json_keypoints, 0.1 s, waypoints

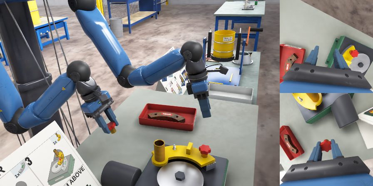R 398 26 164, 27 21 -94, 5 -98 -20, 32. L 624 293 180, 26 7 -96, 49 -87 7, 50. Base. Camera 981 -409 657, -62 64 -46, 74 67 -7
{"right": {"points": [365.0, 0.7, 277.2, 396.4, 51.1, 169.7, 398.7, 0.5, 159.1]}, "left": {"points": [592.5, 284.9, 295.4, 641.2, 262.6, 182.5, 606.9, 323.1, 177.3]}, "base": [0.0, 0.0, 0.000]}

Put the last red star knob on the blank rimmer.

{"right": {"points": [445.7, 45.1, 318.2, 478.2, 90.9, 210.1, 480.1, 50.1, 201.5]}, "left": {"points": [544.2, 358.5, 300.2, 603.8, 344.3, 191.2, 560.3, 398.1, 182.7]}, "base": [0.5, -0.1, -0.001]}
